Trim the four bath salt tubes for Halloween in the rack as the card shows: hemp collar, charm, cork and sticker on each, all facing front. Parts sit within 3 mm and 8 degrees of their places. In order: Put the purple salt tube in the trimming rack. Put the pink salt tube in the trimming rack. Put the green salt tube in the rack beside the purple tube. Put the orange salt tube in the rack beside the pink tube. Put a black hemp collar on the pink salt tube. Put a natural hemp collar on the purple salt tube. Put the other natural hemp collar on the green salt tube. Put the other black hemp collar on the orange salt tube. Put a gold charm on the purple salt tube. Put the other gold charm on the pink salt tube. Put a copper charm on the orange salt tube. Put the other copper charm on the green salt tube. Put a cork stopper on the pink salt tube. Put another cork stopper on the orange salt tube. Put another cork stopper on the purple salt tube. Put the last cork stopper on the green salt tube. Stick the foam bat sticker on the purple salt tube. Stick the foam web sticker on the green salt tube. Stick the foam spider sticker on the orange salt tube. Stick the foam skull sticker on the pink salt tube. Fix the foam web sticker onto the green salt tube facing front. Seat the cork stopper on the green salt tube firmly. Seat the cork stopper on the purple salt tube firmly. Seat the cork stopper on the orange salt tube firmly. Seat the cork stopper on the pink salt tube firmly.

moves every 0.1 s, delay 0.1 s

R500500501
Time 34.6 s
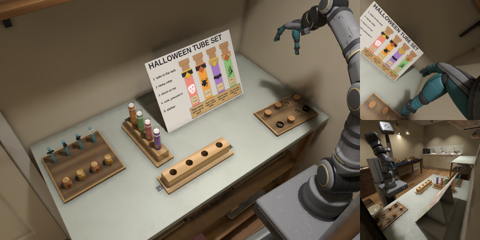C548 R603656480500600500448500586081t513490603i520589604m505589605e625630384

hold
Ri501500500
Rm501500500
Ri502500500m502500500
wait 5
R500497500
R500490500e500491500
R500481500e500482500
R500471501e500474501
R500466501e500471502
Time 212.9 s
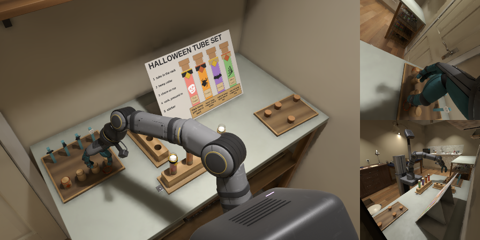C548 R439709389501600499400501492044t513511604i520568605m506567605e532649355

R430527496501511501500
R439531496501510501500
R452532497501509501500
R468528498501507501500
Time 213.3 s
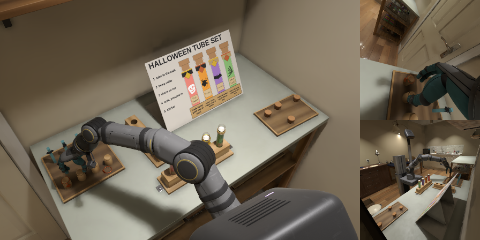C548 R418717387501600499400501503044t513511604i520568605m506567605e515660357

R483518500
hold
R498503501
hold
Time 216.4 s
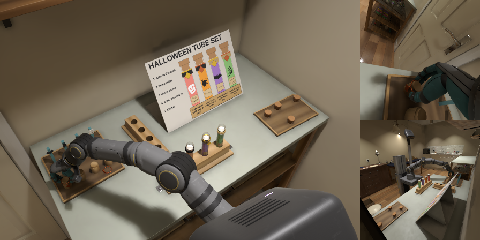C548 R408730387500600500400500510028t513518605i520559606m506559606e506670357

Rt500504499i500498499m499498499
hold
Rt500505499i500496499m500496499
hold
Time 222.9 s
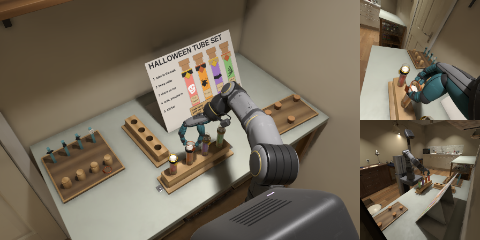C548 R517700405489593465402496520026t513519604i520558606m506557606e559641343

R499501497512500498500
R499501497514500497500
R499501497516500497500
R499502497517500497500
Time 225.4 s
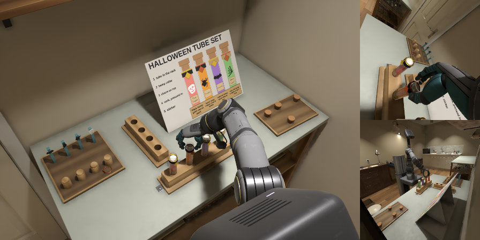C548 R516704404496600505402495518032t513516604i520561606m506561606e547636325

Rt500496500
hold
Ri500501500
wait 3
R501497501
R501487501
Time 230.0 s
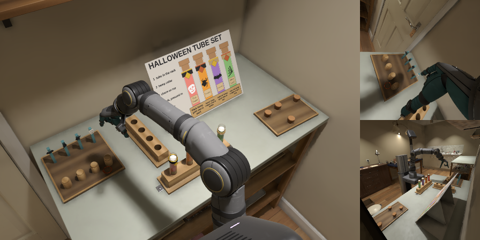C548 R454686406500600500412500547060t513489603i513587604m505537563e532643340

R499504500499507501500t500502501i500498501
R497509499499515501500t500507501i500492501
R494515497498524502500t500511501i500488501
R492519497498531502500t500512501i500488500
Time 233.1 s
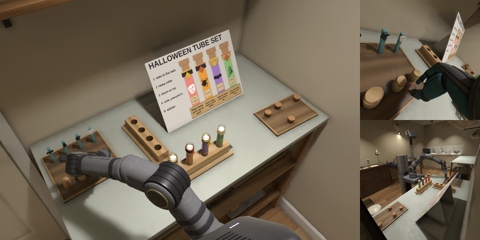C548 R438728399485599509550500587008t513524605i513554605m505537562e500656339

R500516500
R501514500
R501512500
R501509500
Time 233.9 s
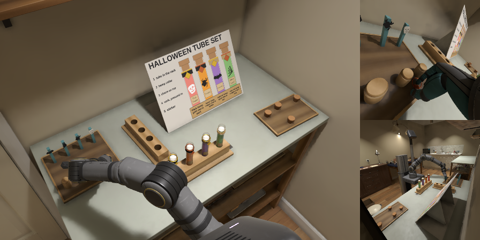C548 R438736399485599509550500587008t513524605i513554605m505537562e499658340

R501499500t500505500i500495500
hold
Rt499505500i500495500
Rt500505500i501495500
Rt500505500i501495500
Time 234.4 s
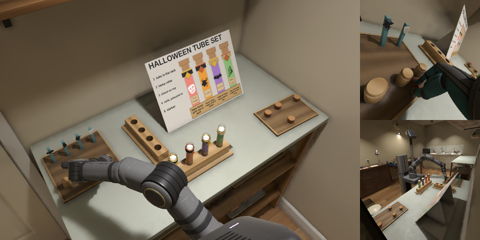C548 R438736399485599509550500587001t513529605i513549605m505537562e499658340

Rt500505500i501495500
Rt500505500i500495500
Rt500503499
Rt501506497i501493497m500500498
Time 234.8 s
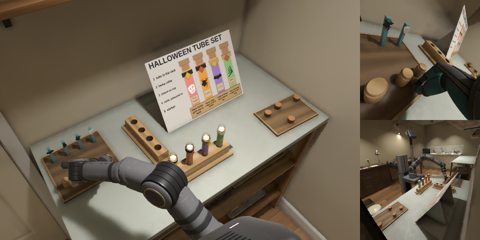C548 R438736399485599509550500587000t513533605i514545606m505537562e499658340

Rt500507497m500500497
Rt501510497i501493498
Rm500500497
Ri501495498m500500497
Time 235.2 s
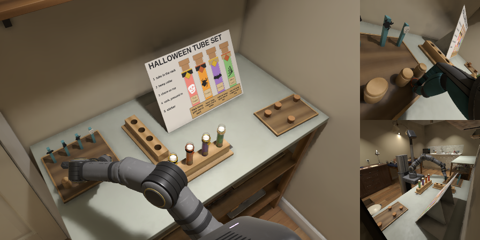C548 R438736399485599509550500587000t513533605i514542605m505537560e499658340

Rt501509497
hold
Ri501492497m500500497
hold
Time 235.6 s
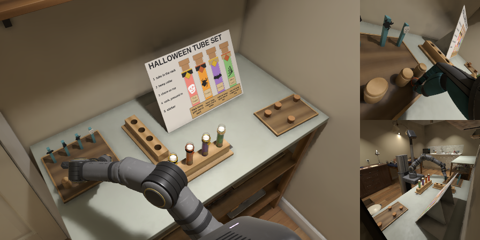C548 R438736399485599509550500587000t513534604i514544606m505537557e499658340

R500499501
R500498500
R499496500
R499493500
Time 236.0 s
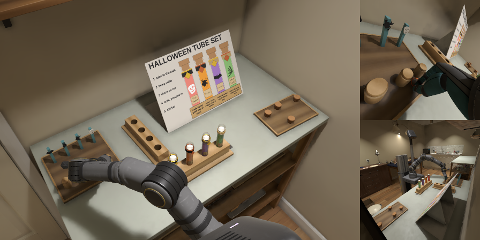C548 R438736399485599509550500587000t513534604i514544606m505537555e499658340

R499490500
R500487500
R501486499
R501485499
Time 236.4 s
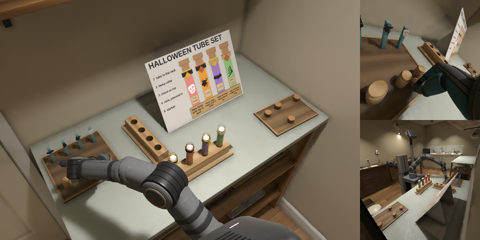C548 R438733399485599509550500587000t513534604i514544606m505537555e499657340

R501488499
hold
R501496500
hold
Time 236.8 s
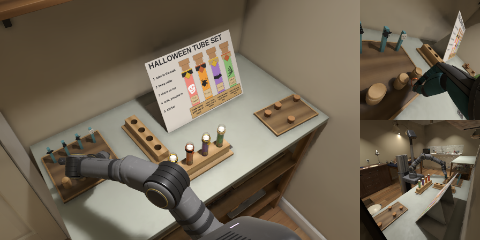C548 R438729399485598509550500587000t513534604i514544606m505537555e500656339

hold
hold
R501489501
R502478501500499500500
R503466503500495501500
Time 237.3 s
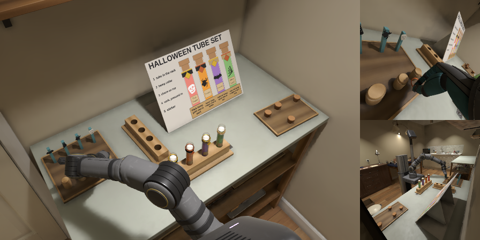C548 R438729398485599509550500587000t513534604i514544606m505537555e500656339

R505460504500490501500
R508459507500481501500
R510461507499474500500
R513464509499468500500
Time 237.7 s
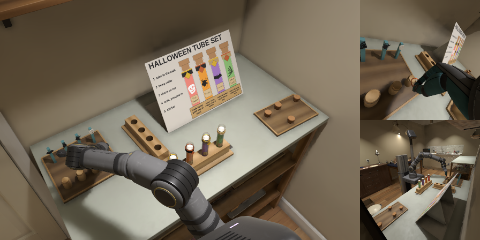C548 R439719399484598507543500590000t513534604i514544606m505537555e505651337

R514468510499465500500
R514469511500464501500
R514470511500464501500
R513471511500464501500
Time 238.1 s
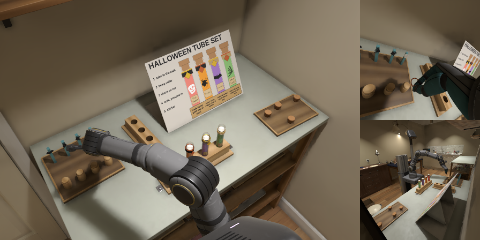C548 R442708402482598500510501600000t513534604i514544606m505537555e516645335

R514472511499464501500
R515472512499463501500
R518471512499463501500
R521471512500463501500
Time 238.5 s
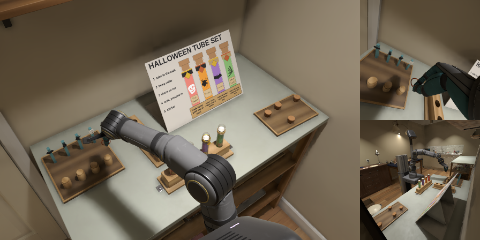C548 R446700405483598493473502596000t513535604i514544606m505537555e524642334

R526471512500463501500e526503515
R537473513500464501500e529504516
R548474514500465501500
R561480513500472501500
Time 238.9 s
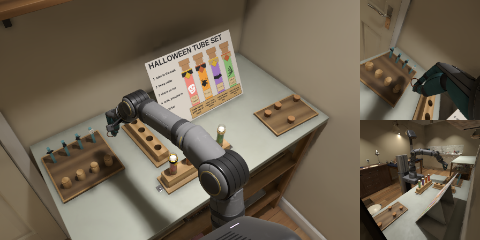C548 R455691408487598486436502577000t513535604i514544606m505537555e531642338

R569486512499479500500
R574494511499486500500
R576499511499490500500
R577502511499493500500
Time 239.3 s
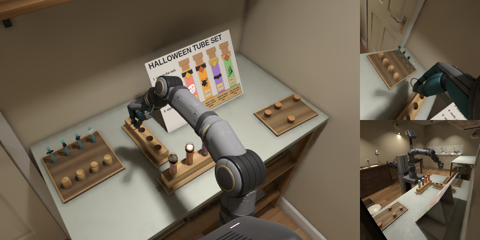C548 R475686412489598484420501560000t513535604i514544606m505537555e540642338

R578503510499494500500
R578503509499495499500
R577502509500495499500
R577502509500495499500
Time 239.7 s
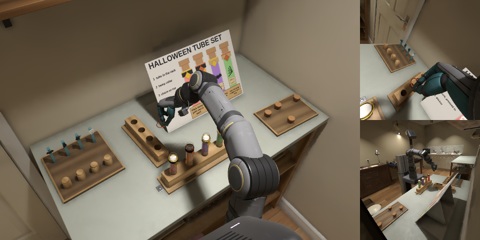C548 R498687415490598483417502555000t513535604i514544606m505537555e547642336

R577503510500494500500
R577503511499494500500
R576503512499495500500e530516515
R569505511499496499500
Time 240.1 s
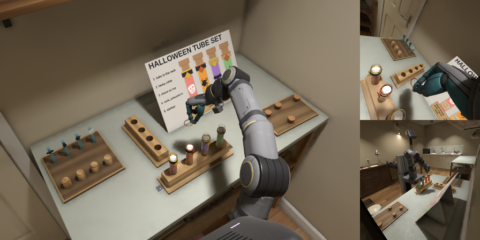C548 R522688419491598482414501550000t512535604i514544606m505537555e553644337

R561508509500497499500
R550511507
R540513506
R533514506
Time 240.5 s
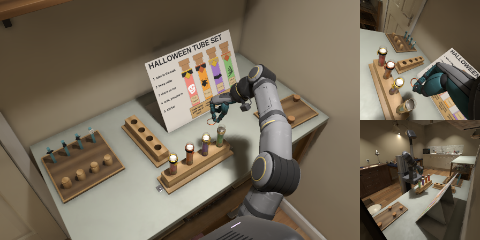C548 R538690421492598482412502548000t512535604i514544606m505537555e561648342

R527514505
R518511504
R510506502
hold
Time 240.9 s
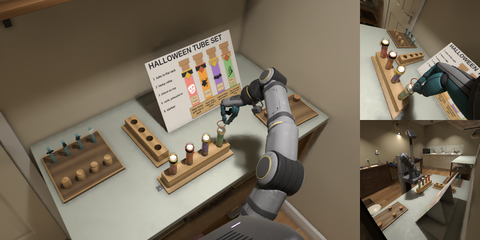C548 R548694423492598482412502547000t512535604i514544606m505537555e565651344

hold
R500500500
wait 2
R500502500500498501500
R500505500500497503500
R501507500500496504500
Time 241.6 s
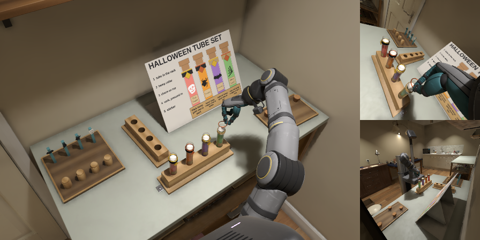C548 R549694423493598482412502547000t512535604i514544606m505537555e565652344

R501508500500496504500
R501506500500497503500
hold
hold
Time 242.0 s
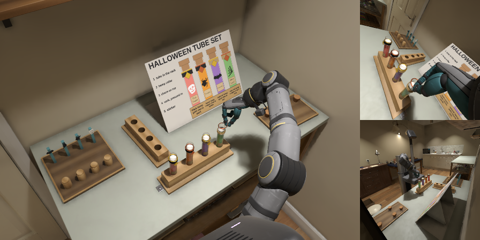C548 R549697423489598482410498544000t512535604i514544606m505537555e567653345

hold
hold
R499499500501501500500
R499499500502501499500
R499500500
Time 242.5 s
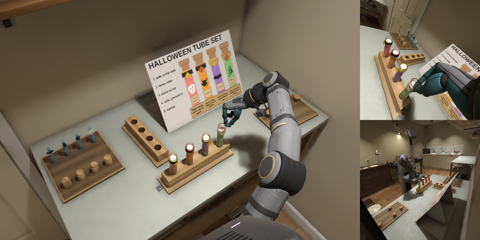C548 R549697423489598482410498543000t512535604i514544606m505537555e567654345

R498501500
R499503500
R499504500
R499504500
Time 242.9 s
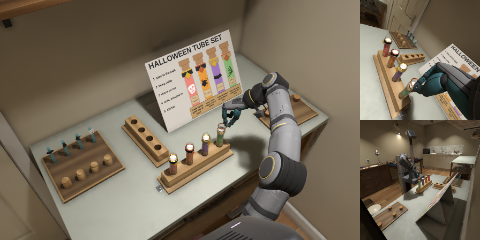C548 R549697423489598483410498544000t512535604i514544606m505537555e567653344

R499504500
hold
Rt502508497m500501499
hold
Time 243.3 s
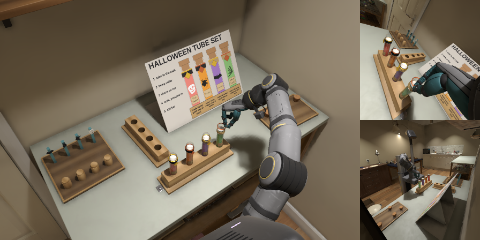C548 R549698422489598483410498544000t512534604i514544606m505537555e567653344

hold
R499500501499500498500
R498500501497501496500
R497500502496502493500
R497500502494502490500
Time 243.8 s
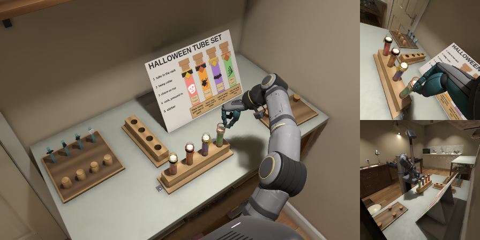C548 R549699422490598483410498544000t513534604i514544606m505538554e567653344

R497500502494503489500
R497500502493503488500
R497500502494503489500
R497500502495502490500
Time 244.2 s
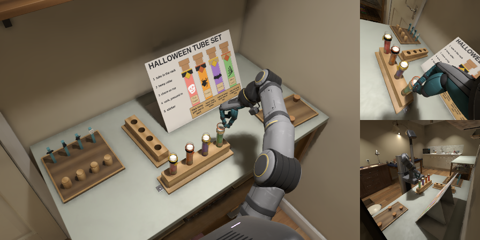C548 R548699423499598478412509546000t513534604i514544605m505538554e564653347

R498500501496501493500
hold
hold
hold
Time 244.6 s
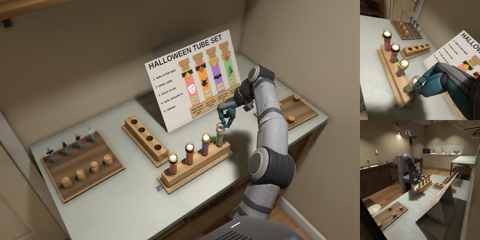C548 R548699423508596472414521547000t513534604i514544605m505538554e561653348

hold
hold
R500499500
R501497500
R501495500
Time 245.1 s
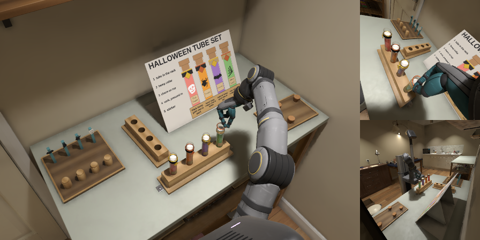C548 R548698423508596472414521547000t513534604i514543605m505538554e561653349

R501494500
R500494500
R500495500
hold
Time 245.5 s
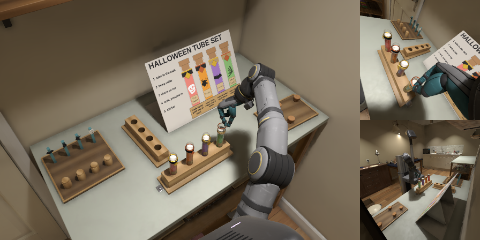C548 R548697423508596472414521547000t513534604i514543605m505538554e561653349

hold
hold
hold
R499499500499503498500
R497497501497507494500
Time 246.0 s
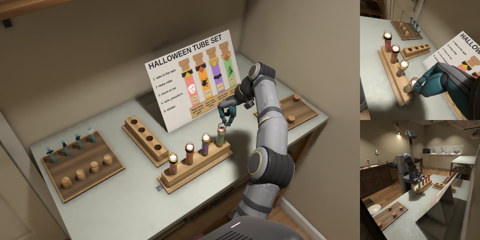C548 R548696423508596472414521547000t513534604i514543605m505538554e561653349

R495496502495509490500
R493496503493507486500
R493499503493504486500
R494501503494501489500
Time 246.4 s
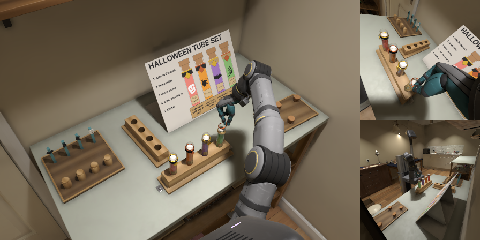C548 R548695423514594467420530551000t513534604i514543605m505538554e558653350

R497502502
R500502500498500497500
R502502498t503508498
R503501498
